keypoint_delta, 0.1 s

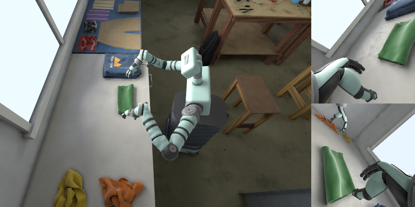R -143 994 888, -25 94 -23, -69 -34 -64, 36, tips 13 15 105, 18 63 105, 3 64 105. L -117 994 498, 1 100 0, 98 -1 -21, 60, tips 13 -3 104, 18 -75 106, 3 -76 105. Base. Camera 1932, 5 85 53, 100 -6 0

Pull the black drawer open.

R500500500503502503497499497t500500500i500500500m500499500 L500500500495500501504500499t500500500i500500500m500500500 B490527435
